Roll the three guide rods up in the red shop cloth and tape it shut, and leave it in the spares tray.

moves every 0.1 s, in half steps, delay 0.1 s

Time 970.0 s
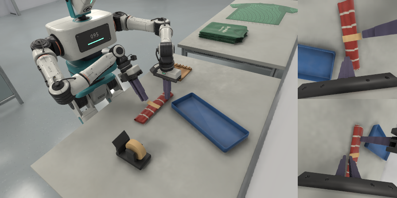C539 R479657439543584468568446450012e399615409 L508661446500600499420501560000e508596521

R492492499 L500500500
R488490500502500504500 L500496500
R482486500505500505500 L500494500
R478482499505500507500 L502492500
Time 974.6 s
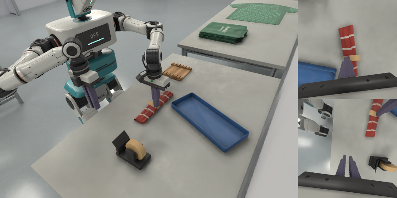C539 R429635405508600494580490441012e355593395 L494661432500600498420501560000e497596507

L498496502
L496492502
L495490505
L489492509
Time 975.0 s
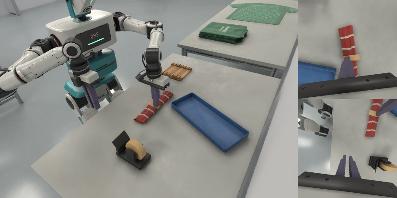C539 R429635405508600494580490441012e355593395 L493660432500600498420501559000e497595507

L485496512
L482498514
L480500515
L485504510
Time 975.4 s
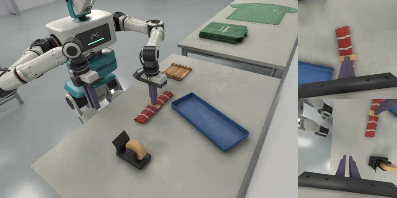C539 R429635405508600494580490441012e355593395 L490659435501600498420501559000e499595509

L491508505
R500500500 L495508505
hold
L500502500
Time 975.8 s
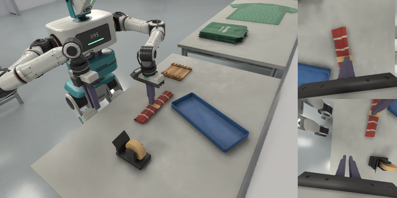C539 R429635405508600494580490441012e355593395 L488660436500600498420501560000e500595510

L500502500
hold
hold
hold
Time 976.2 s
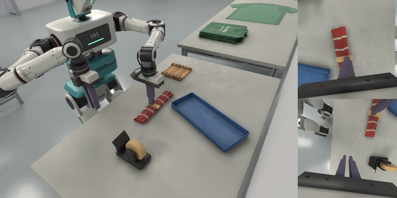C539 R429635405508600494580490441012e355593395 L488660436500600498420501560000e500596510

L500504500
L500506500
L500508500
L500510500
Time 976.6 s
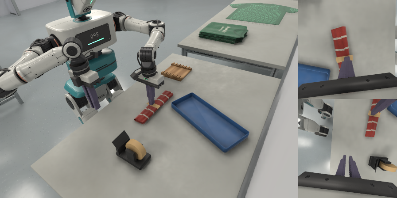C539 R429635405508600494580490441012e355593395 L488661436500600498420501559000e500596510

hold
hold
hold
hold
L502508500
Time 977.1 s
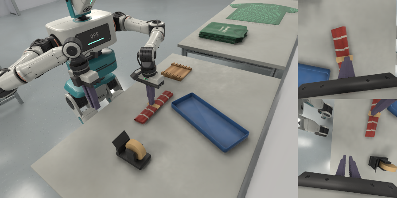C539 R429635405508600494580490441012e355593395 L488661436501600498420502559000e500596510

L504508498
L504508498
L505508495
L507508495
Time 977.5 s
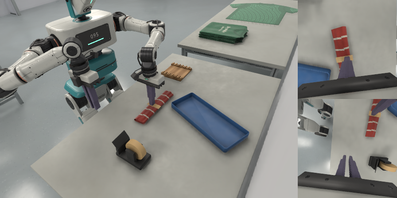C539 R429635405508600494580490441012e355593395 L489661436500600498420502559000e500596510

L507508495
L507508495
L507508495
L507508495
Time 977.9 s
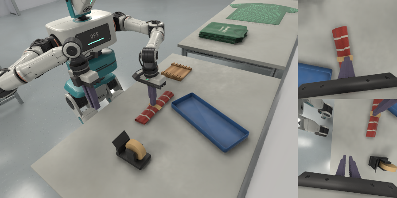C539 R429635405508600494580490441012e355593395 L490661435500600498420501559000e499596509

L507510495
L507508495
L507508495
L507508495
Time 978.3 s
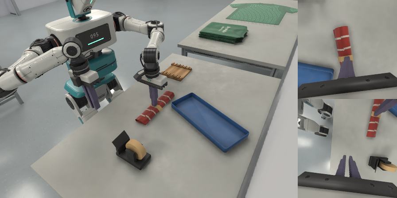C539 R429635405508600494580490441012e355593395 L492661434500600498420502559000e498596508

L507508495
L505510495
L504508498
hold
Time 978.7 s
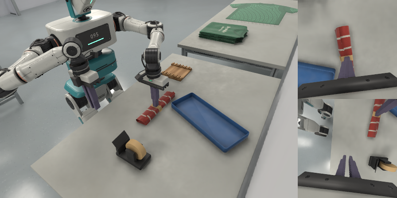C539 R429635405508600494580490441012e355593395 L493661433500600498420501559000e497596507

L502510500
hold
L500508500
hold
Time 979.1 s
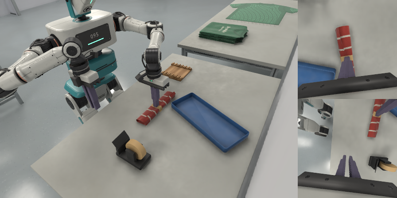C539 R429635405508600494580490441012e355593395 L493661432500600498420502559000e497596507

hold
hold
hold
L498508502
L495508505
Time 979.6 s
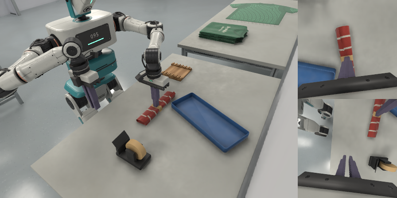C539 R429635405508600494580490441012e355593395 L493661432501600498420502559000e497596507

L493508505
L493508505
L493508507
L493508507
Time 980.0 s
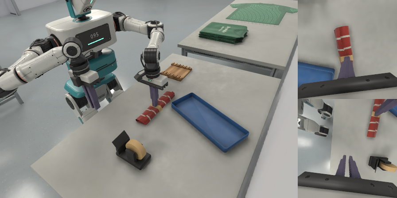C539 R429635405508600494580490441012e355593395 L492661433501600498420502559000e498596508

L491508507
L491508507
L493508507
L493508505
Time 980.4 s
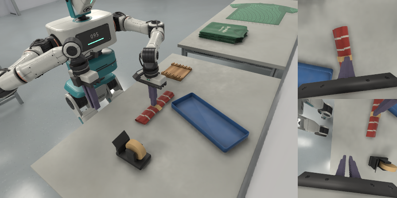C539 R429635405508600494580490441012e355593395 L490661435501600498420502559000e499596509

L493508505
L493508507
L495508505
L496508502
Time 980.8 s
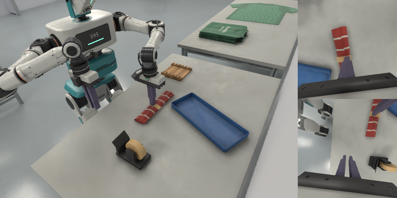C539 R429635405508600494580490441012e355593395 L489661436501600498420502559000e500596510

hold
hold
hold
L500502500
hold
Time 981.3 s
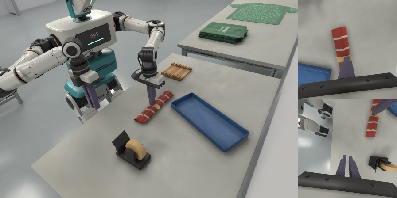C539 R429635405508600494580490441012e355593395 L489661436501600498420502559000e500596510

L500500502
L500494502500500500514
L500492500500500500511
L501492496500500500528
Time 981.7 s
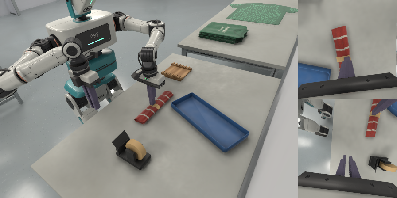C539 R429635405508600494580490441012e355593395 L489660436500600498420501559000e500595510

L503492496
L505494495500500500531
L505494493
L505494493502500500538
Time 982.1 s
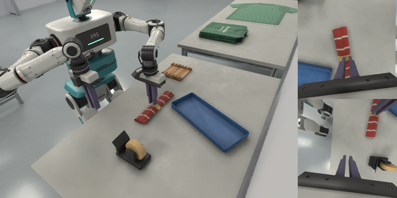C539 R429635405508600494580490441012e355593395 L490659435500600498420501559024e499595509

L505496493
L505498495500500500508
L505496495
hold
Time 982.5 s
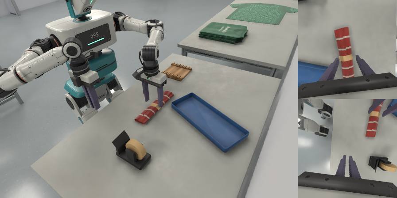C539 R429635405508600494580490441012e355593395 L491658434500600499420501559070e498594508

L500498498
hold
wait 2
L502500502 B500500499
R498500500 L501500504 B501500497
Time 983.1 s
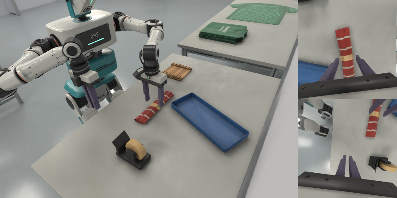C539 R429635405508600494580490441012e355593395 L491657433500600499420501559070e497594507

R496500499 L501500506 B502500495
R494500497 L501502508 B503500494
R494500497500502500500 L501502510500498500500 B503500492
R494500499 L502500514500496500500 B503500490
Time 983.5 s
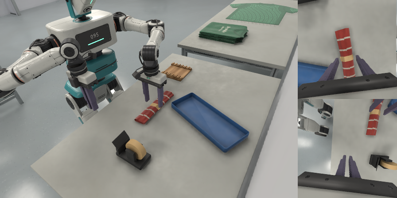C539 R427635403508600494579490439012e352593395 L490657433500600499420501560070e500594506

R492500499500502500500 L502500518 B504500488
R492500499 L505500520500496500500 B505500486
R494500497500502500500 L507500523500494502500 B506500484
R494500497 L508500527500494502500 B506500483
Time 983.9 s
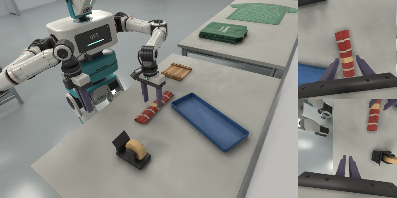C539 R422635401508600494576490435012e348593396 L489657431501600499421501561070e503594505

R494500499500502500500 L510500531502494500500 B506500482
R496500501 L512500533502494500500 B507500481
R496500499 L513500535500494500500 B507500480
R496502499 L515500536500492500500 B508500479
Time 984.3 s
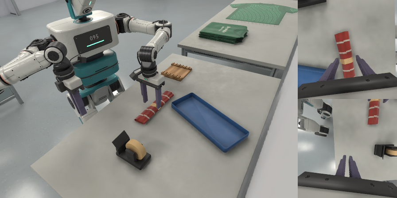C539 R416635397507599493571490430012e342593396 L488657431500600499421501562070e508594502

R494500501500502500500 L513500539500492500500 B508500478
R496500499 L513500539500492500500 B508499477
R496500499 L515500540502492502500 B508499476
L518500542502492502500 B509500476
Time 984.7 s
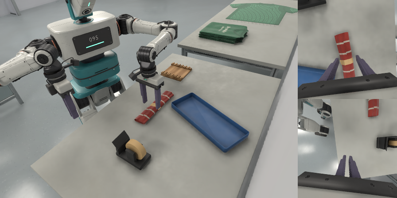C539 R409635393507599493566490425012e335593398 L488657430500600498422501562070e515594500

L520500544502490500500 B509500476
L520500546500490500500 B508500476
L518500544500492500500 B508500476
L518500544500492500500 B508500476
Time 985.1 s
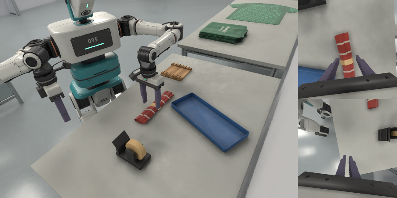C539 R401635389506599492560490420012e328593400 L488657430500600498422501563070e522595496

L520500544502490500500 B509500477
L518500544502490500500 B508500478
R502500500 L518500542502490500500 B508500478
L518500542500492502500 B507500479
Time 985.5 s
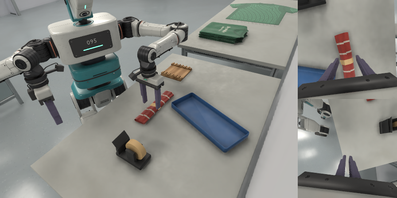C539 R394635386506600492554490417012e322593402 L488657430501600499422501563070e528595493

R502500500 L517500538500492502500 B507500480
R504500499 L517502538502492500500 B507499481
R504500499500498500500 L517500536502492500500 B507499482
R504500499 L514500532502492500500 B506500484
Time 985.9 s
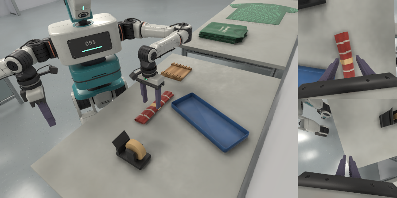C539 R389635384505599491549490413012e317593404 L488657431500600499422501563070e532595491

R506500501 L514500530500492500500 B505500485
R508500501 L516500530500494500500 B504500487
R506500499500498500500 L514500526500494500500 B504500488
R506500499 L511500523 B504500490
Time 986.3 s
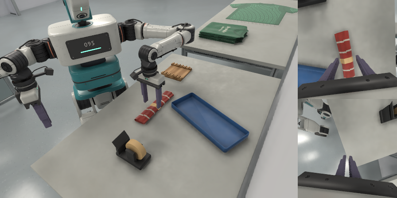C539 R385635383505600491546490412012e314593405 L489657432500600499421501562070e535596490

R508500499500498500500 L511500519502496500500 B503500492
R508500497 L510500515502496500500 B502500494
R508500499500498500500 L507500511500496500500 B501500496
R508500499 L505500509
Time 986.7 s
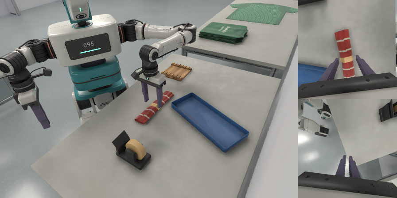C539 R384635382505600491545490411012e313593406 L490657432500600499421501561070e537596489

R508500499500498500500 L505500507500498500500
R506500499
L502500502
hold
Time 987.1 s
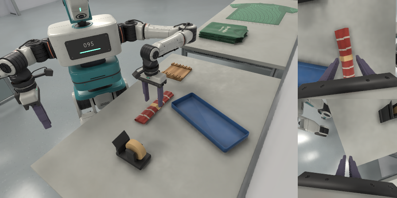C539 R386635381505600492546490412012e314593405 L491657433500600499420501560070e538596491

L500500502
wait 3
L500502500
L502504498
L504508498
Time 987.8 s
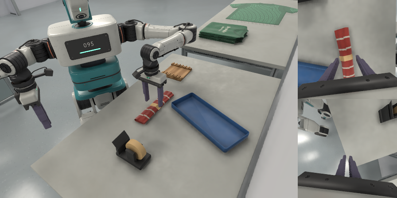C539 R386635381505600491546490412012e314593405 L491658434500600499420501560070e538596491

L504510498
L502510500500498500500
L502510500
L504510498
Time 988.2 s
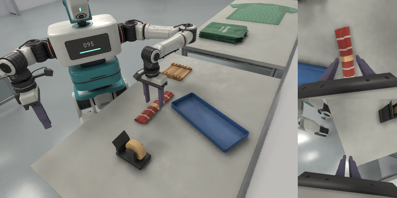C539 R386635381505600491546490412012e314593405 L491660433500600499420501560070e538597491

L504510498498500500500
L502512500
L500512500
L500510500
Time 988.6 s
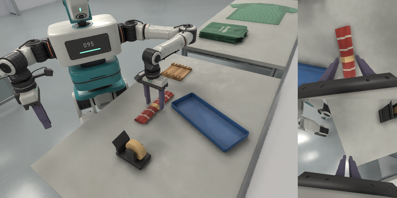C539 R386635381505600491546490412012e314593405 L492662433500600498420501559070e538598492

L500510500
L500510500
L500508500
L500506500
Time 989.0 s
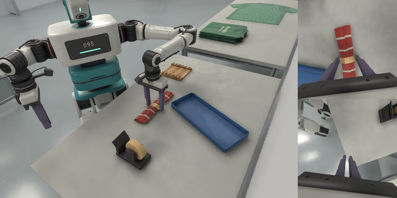C539 R386635381505600491546490412012e314593405 L492664433500600498420501559070e538599492

L500504500
hold
hold
L500500500500500500494
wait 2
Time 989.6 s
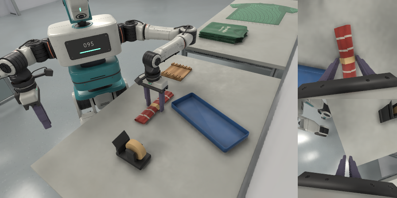C539 R386635381505600491546490412012e314593405 L492665433500600498420501560070e538599492

hold
L498500500500500500494
hold
L500500500500500500494
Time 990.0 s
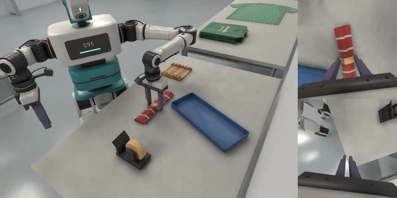C539 R386635381505600491546490412012e314593405 L492665433500600498420501559058e538599492

hold
hold
hold
L500500500500500500494
hold
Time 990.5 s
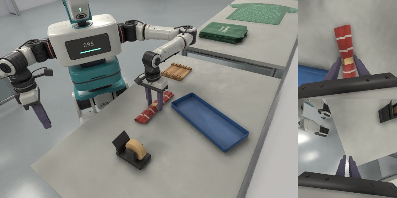C539 R386635381505600491546490412012e314593405 L492665433500600498420501559046e538599492

L500500500500500500494
hold
hold
L500502500500500500494
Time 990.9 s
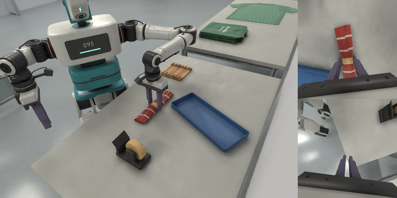C539 R386635381505600491546490412012e314593405 L492665433500600498420501559044e538599492

hold
hold
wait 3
L500500500
L502498500
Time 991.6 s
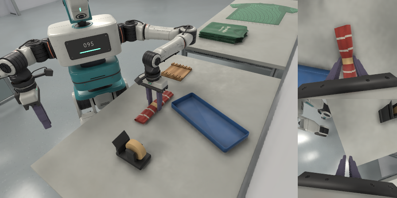C539 R386635381505600491546490412012e314593405 L492665433500600498420501559044e538599492

L502496500
L502492500
L500492498
L500490498
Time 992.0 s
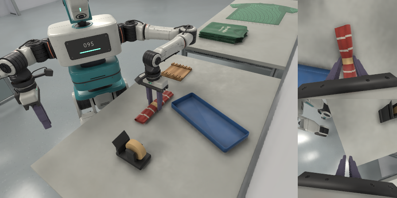C539 R386635381505600492546490412012e314593405 L492664433500600499420501559043e538599492

L500490498
L500490500500500500504
L500492500500500500504
L500496500
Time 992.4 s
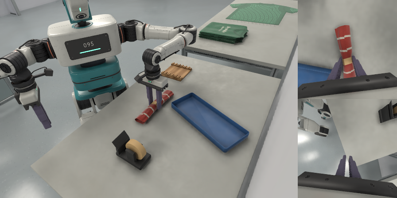C539 R386635381505600491546490412012e314593405 L492662433500600498420501559038e538598492

L498498500500500500504
L500498500500500498504
L500500500500500500504
L500500500500500500504
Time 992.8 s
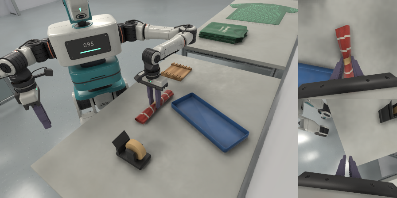C539 R386635381505600491546490412012e314593405 L492662433501600498420501560027e538598492

L500502500500500500504
L500504500500500500504
hold
L502504500500500500504
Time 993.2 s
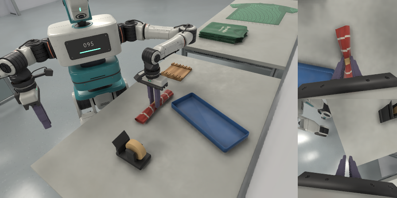C539 R386635382505600491546490412012e314593405 L492661433500600498420501559022e538598492

hold
hold
hold
L500504500500500500490
hold
